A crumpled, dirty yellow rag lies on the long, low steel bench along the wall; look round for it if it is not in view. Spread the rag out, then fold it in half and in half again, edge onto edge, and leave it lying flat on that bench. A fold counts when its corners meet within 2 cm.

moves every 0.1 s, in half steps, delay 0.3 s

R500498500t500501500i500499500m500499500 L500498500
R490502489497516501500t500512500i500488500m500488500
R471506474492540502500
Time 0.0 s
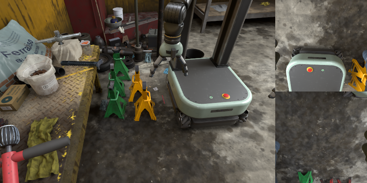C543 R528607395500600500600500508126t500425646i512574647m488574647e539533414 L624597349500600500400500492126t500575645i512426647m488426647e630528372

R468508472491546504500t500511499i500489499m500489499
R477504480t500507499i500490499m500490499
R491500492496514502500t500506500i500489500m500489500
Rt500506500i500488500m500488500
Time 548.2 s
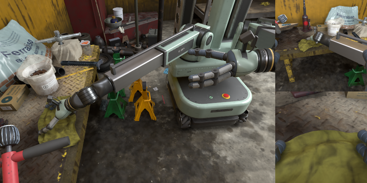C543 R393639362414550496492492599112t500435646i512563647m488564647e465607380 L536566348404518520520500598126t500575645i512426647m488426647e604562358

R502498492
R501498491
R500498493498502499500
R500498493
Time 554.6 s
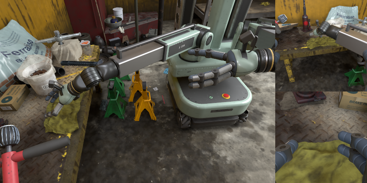C543 R401624366416554494483485597058t500457646i512532647m488532647e472593386 L536566348404518520520500598126t500575645i512426647m488426647e604562358

R498508496t500512500i500496500m500496500
Rt500503500i500499500m500498500
Rt500506498i500493498m500493498
Rt500505500i500499500m500499500
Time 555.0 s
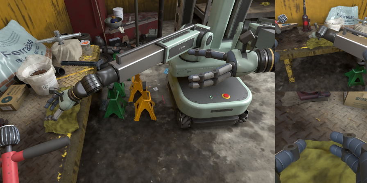C543 R400629364416553493483485597034t500470646i512521647m488520647e471597384 L536566348404518520520500598126t500575645i512426647m488426647e604562358

Rt500507498i500495498m500496498
Rt500514496i500491497m500491497
Rt500501500i500499500m500501500
R499496502t500504499i500497500m500498500
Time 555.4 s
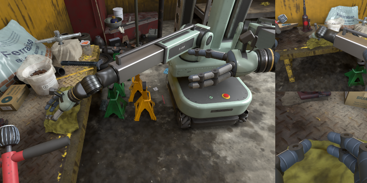C543 R400630364416553493483485597022t500478645i512517646m488516646e471598384 L536566348404518520520500598126t500575645i512426647m488426647e604562358

Rt500494503i500506503m500507503
Ri500505502m500505502
Ri500505501
Rm500502500
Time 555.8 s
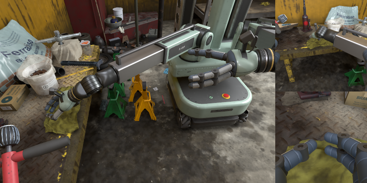C543 R400630364416553493483485597012t500484644i512513645m488513645e470598384 L536566348404518520520500598126t500575645i512426647m488426647e604562358

hold
hold
R499510495501500505500
R494522487502500508500
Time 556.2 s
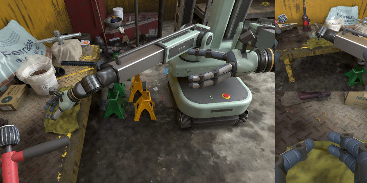C543 R400630364416553493483485597020t500481646i512518647m488518647e470598384 L536566348404518520520500598126t500575645i512426647m488426647e604562358

R491530488
R489528491
R488526497
R485524498
R485520498
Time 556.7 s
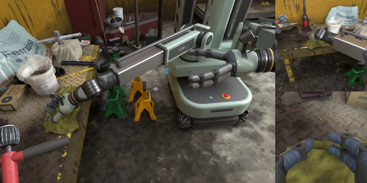C543 R399633362414551494483483597020t500481646i512518647m488518647e470602382 L536566348404518520520500598126t500575645i512426647m488426647e604562358

R486514496
R492508498
hold
hold
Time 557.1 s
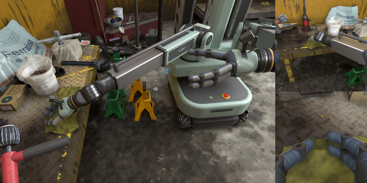C543 R396638362414550494483483597020t500481646i512518647m488518647e468606382 L536566348404518520520500598126t500575645i512426647m488426647e604562358

R501500498t500494500i500506500m500506500
R501500494t500484500i500516500m500519500
R502500492497500501500m500522500
R502500492496500500500m500520499
R502500492494500499500t500494500m500506500
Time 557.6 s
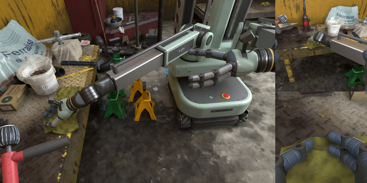C543 R395639361414550494483483597022t500480646i512519647m488518646e467607381 L536566348404518520520500598126t500575645i512426647m488426647e604562358

R502500492494500499500t500495500m500498500
R502498492m500494501
R502498492496500500500t500496500
R502498492
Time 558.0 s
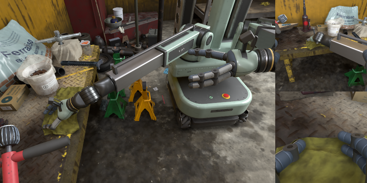C543 R395639360414550493483485598052t500467645i512534647m488540646e467607381 L536566348404518520520500598126t500575645i512426647m488426647e604562358

R502498492496500500500m500498500
R502498492t500502500i500498500
Rt500507499i500495499m500494499
Rt500512498i500492498m500491498
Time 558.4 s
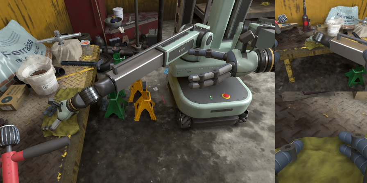C543 R395639359414550492484488598055t500463645i512534647m488536647e467607380 L536566348404518520520500598126t500575645i512426647m488426647e604562358

Rt500511498i500492498m500490498
R501500498t500506499i500495499m500492499
Rt500502501i500497501
Rt500499501i500499501
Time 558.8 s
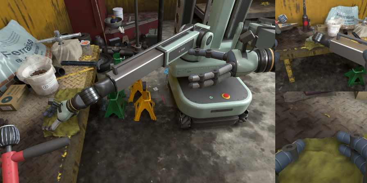C543 R396639358414550491484489598046t500469644i512530646m488534646e467607380 L536566348404518520520500598126t500575645i512426647m488426647e604562358

Ri500500501m500497500
Rt500499501
R500498500497498501500t500498501m500497501
R501496503491498499500
R501494505485496498500
hold
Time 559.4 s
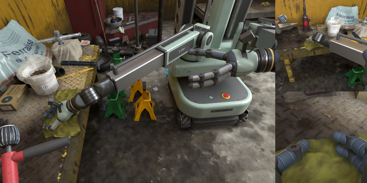C543 R396639358414550491483489598037t500474644i512525646m488530646e467607380 L536566348404518520520500598126t500575645i512426647m488426647e604562358

hold
hold
hold
R501498498t500499500i500501501m500499500
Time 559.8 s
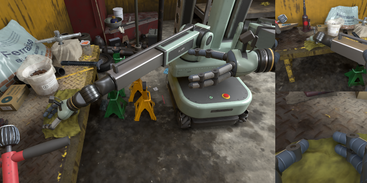C543 R396638359414550487482495598038t500472645i512525646m488529647e467607382 L536566348404518520520500598126t500575645i512426647m488426647e604562358

R501498494t500493500i500507501m500505500
R502498492t500483501i500518501m500515500
R502498492t500478500i500523500m500520500
R502498492m500520500
R502498492m500516499
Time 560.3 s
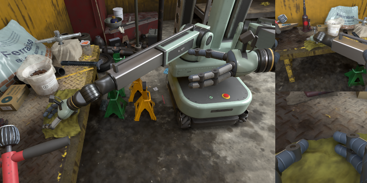C543 R396638358415550486482496598040t500471645i512527647m488529647e467607383 L536566348404518520520500598126t500575645i512426647m488426647e604562358

R502498492m500511499
R502498492m500503499
R502496492498500499500m500498500
R502496492m500496500
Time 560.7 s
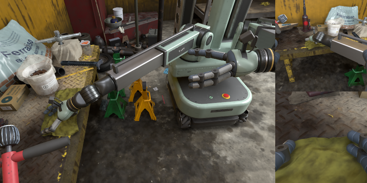C543 R396638357415550486482496598082t500450645i512548647m488550647e468607381 L536566348404518520520500598126t500575645i512426647m488426647e604562358

R502496492m500496500
R502498492
R502498492
R502498492m500498501
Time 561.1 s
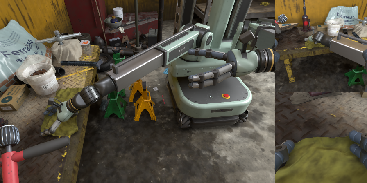C543 R396638355415551486482496598085t500449645i512550647m488553646e468607380 L536566348404518520520500598126t500575645i512426647m488426647e604562358

R501498494
hold
hold
R501498498m500497500
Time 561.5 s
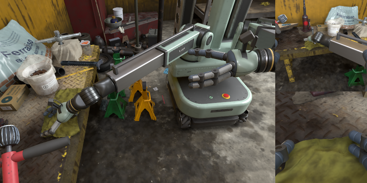C543 R397638354415551486482496598084t500449645i512550647m488551646e468607379 L536566348404518520520500598126t500575645i512426647m488426647e604562358

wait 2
R501500498506502501500
R500502496511504502500m500497500
hold
R501498498506502501500
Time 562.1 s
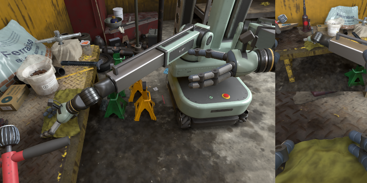C543 R397638354415551486482496598084t500449645i512550647m488551647e468607379 L536566348404518520520500598126t500575645i512426647m488426647e604562358

hold
hold
Rm500501500
Rm500502500
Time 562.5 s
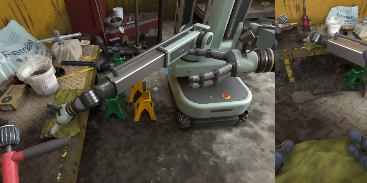C543 R397639353414551490483491598083t500449645i512550647m488549646e468607376 L536566348404518520520500598126t500575645i512426647m488426647e604562358

hold
R500498500
hold
hold
R500500500
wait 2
R500492500t500499500
R502482501
R507458504
R518434508501498498500
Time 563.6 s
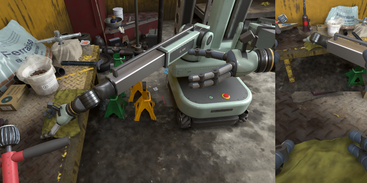C543 R397639353414550490483491598084t500449645i512550647m488550647e468607376 L536566348404518520520500598126t500575645i512426647m488426647e604562358

R538412515500486484500
R554404518500474472500
R546426516501476475500
R528458507
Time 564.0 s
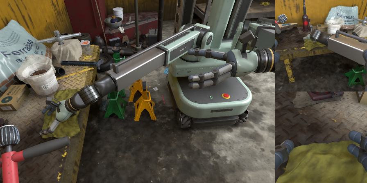C543 R398632354415551490482491598084t500448645i512550647m488550647e469603377 L536566348404518520520500598126t500575645i512426647m488426647e604562358

R511484502
hold
hold
hold
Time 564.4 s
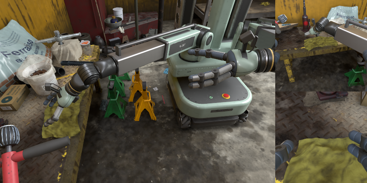C543 R405622356423561481470493595085t500448645i512550647m488550647e471588384 L536566348404518520520500598126t500575645i512426647m488426647e604562358

hold
hold
R503494499
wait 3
R507496500502492497500t500507500i500494500m500494500
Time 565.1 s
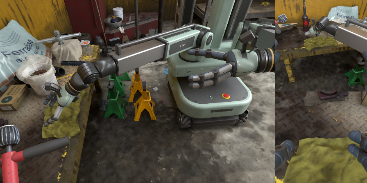C543 R405622356424562480470493595085t500448645i512550647m488550647e471587384 L536566348404518520520500598126t500575645i512426647m488426647e604562358

R515496502504482493500t500513500i500488500m500488500
R527496502506468485500i500488500m500488500
R537496501509458480500i500488500m500488500
R540496498511450477500t500505500i500488500m500488500
R540496498512446475500t500511500i500488500m500488500
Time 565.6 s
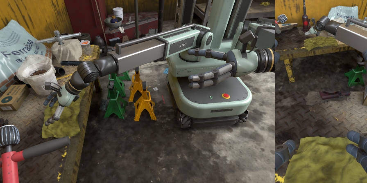C543 R406621356425563478466493594074t500454645i512545647m488545647e471586385 L536566348404518520520500598126t500575645i512426647m488426647e604562358

R539496497512444475500t500511500i500488500m500488500
R537498496512442475500t500512500i500488500m500488500
R534500497512442475500t500512500i500490500m500489500
R532500498512444475500t500511500i500495500m500495500
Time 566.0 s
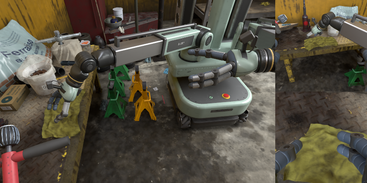C543 R413622355441573465442493581050t500464645i512531647m488531647e468581392 L536566348404518520520500598126t500575645i512426647m488426647e604562358

R532502498510454478500t500505500i500496500m500496500
R530506497507466483500i500498499
R527516497506480490500t500505498i500493498m500493498
R525524496503490495500t500503499i500498499m500498499
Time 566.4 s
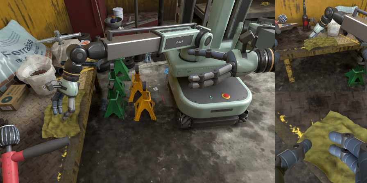C543 R419622355466583456419498558023t500479645i512519647m488519647e461576396 L536566348404518520520500598126t500575645i512426647m488426647e604562358

R523530497t500506498i500496499m500496499
R520528498t500499501i500503501m500503501
R513518498
Ri500503501m500503501
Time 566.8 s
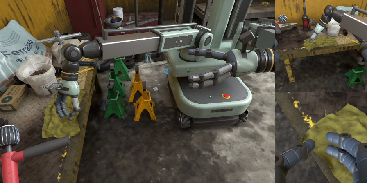C543 R424625354479587455411502545014t500483644i512514645m488514646e458577395 L536566348404518520520500598126t500575645i512426647m488426647e604562358

hold
hold
hold
R499518497501496503500
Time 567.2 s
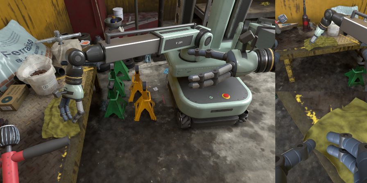C543 R426629354480587454410502545017t500483645i512517646m488517646e460580395 L536566348404518520520500598126t500575645i512426647m488426647e604562358

R498536496501494503500
R498544496
R499538497
R501528498
R503518499
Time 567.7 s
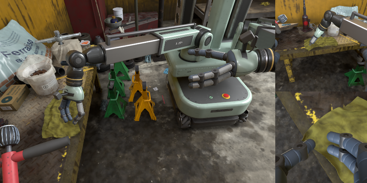C543 R426632353480587454410501543017t500482645i512517646m488517647e459582395 L536566348404518520520500598126t500575645i512426647m488426647e604562358

hold
R502502501
hold
hold
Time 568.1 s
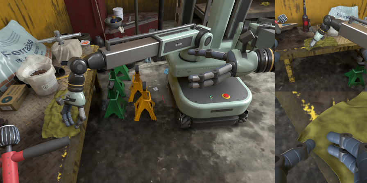C543 R426638353480587454409501542017t500482645i512517646m488517646e459587395 L536566348404518520520500598126t500575645i512426647m488426647e604562358

R503502499502504501500t500487500i500512500m500514500
R506502497502508501500t500480500i500519500m500524500
R507502495502510501500m500527499
R507500495502510501500m500524500
R507500495500508500500m500518499
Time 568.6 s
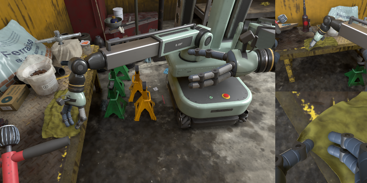C543 R426638353479587455410500543027t500477646i512522647m488520646e460588395 L536566348404518520520500598126t500575645i512426647m488426647e604562358

R507500495500508500500t500499500m500511500
R506500494500506500500m500506500
R506500494500506500500t500502500i500499500m500504501
R507500495500506500500t500508499i500494499m500493501
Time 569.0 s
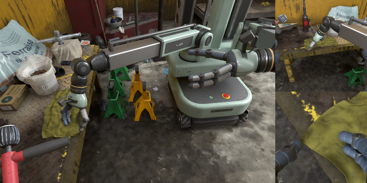C543 R427638352476587456412500548060t500463645i512535646m488545645e462588393 L536566348404518520520500598126t500575645i512426647m488426647e604562358

R507500495t500514498i500490499m500486501
R506500497500504500500t500516497i500487498m500481500
R505500496502502501500t500510498i500491499
R507504495505502507500i500494500
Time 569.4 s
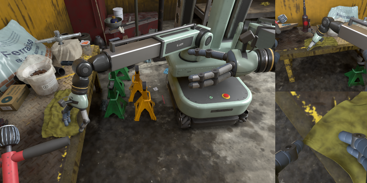C543 R428638351474587457414499551056t500467645i512533646m488548646e464588392 L536566348404518520520500598126t500575645i512426647m488426647e604562358

R510506492511502513500t500501501m500494500
R512508491513502517500t500499502
R511508493514502515500t500498502i500500501m500498501
R509506493
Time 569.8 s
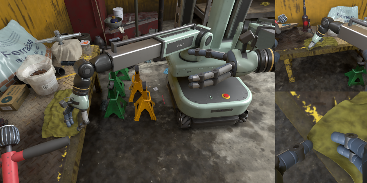C543 R429638351471587459415496552031t500479643i512522645m488532645e466588391 L536566348404518520520500598126t500575645i512426647m488426647e604562358

R505504496504500505500
hold
Rt500499500
hold
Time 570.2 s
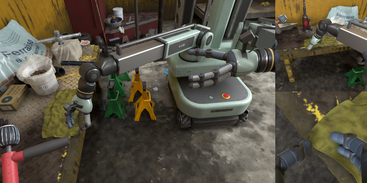C543 R430639350464587466416485552033t500478645i512522646m488533646e471589387 L536566348404518520520500598126t500575645i512426647m488426647e604562358

hold
R501492498t500499500i500501500m500498500
R503480499
R502458501
R501440505
R500450504t500487500i500513500m500504500
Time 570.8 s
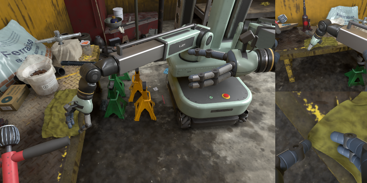C543 R430639350463587466416485552034t500477645i512522646m488533646e472589387 L536566348404518520520500598126t500575645i512426647m488426647e604562358

R501470503
hold
Rt500495500i500505500
hold
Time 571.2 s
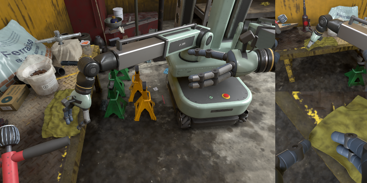C543 R430632350463587466416485552038t500474645i512525646m488532646e472583387 L536566348404518520520500598126t500575645i512426647m488426647e604562358

hold
R500492504499504502500t500488500i500512500m500512500
R497484512497510501500t500477500i500524500m500524500
R497470526490520501500t500477501i500525500m500527500
R493458540485530503500i500518500
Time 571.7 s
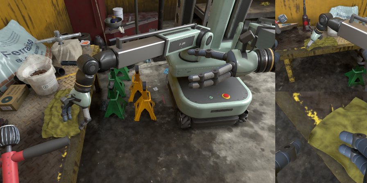C543 R430631351464587466416485552056t500463645i512536646m488535646e472581387 L536566348404518520520500598126t500575645i512426647m488426647e604562358

R491450551479538504500t500489500
R488446556479540504500
R487448557481542505500t500496500
R487452557483542506500t500500499
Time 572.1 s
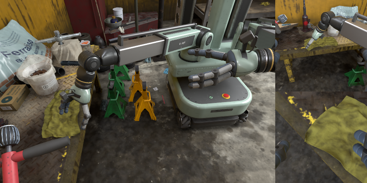C543 R429627354460585466421487560104t500440646i512560647m488561647e473579390 L536566348404518520520500598126t500575645i512426647m488426647e604562358

R486454559487544506500t500501500
R485456561491546507500
R483460562493548508500
R484462560494548506500
